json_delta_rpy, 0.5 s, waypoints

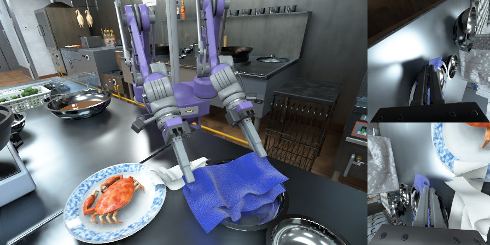R 694 15 862, 72 26 -64, -60 -22 -77, 3. L 624 209 863, 72 26 -64, 60 22 77, 3. Camera 1032 0 1181, -89 3 -46, 5 100 -5

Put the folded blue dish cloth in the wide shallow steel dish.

{"right": {"position": {"x": 0.1, "y": 0.2, "z": 2.7}, "grip": 0.21}, "left": {"position": {"x": -0.1, "y": 0.3, "z": 2.0}, "grip": 0.21}}
